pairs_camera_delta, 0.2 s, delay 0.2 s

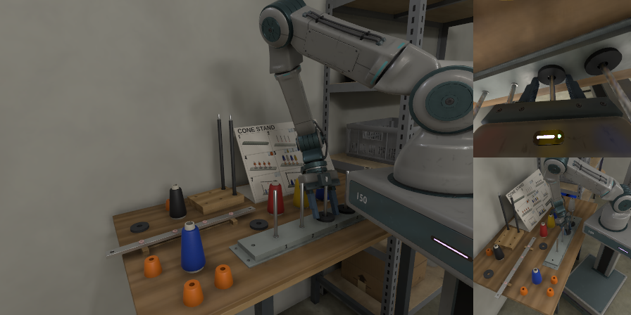R 264 164 779, 16 97 -20, 97 -11 23, 55. Base. Camera 392, -5 -97 -23

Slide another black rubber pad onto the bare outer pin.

position x=+0 y=-1 z=+1 rotation rx=+0.0 ry=+0.0 rz=+0.1 grip=+21 | base forward=+0 left=+0 turn_left=+0.0
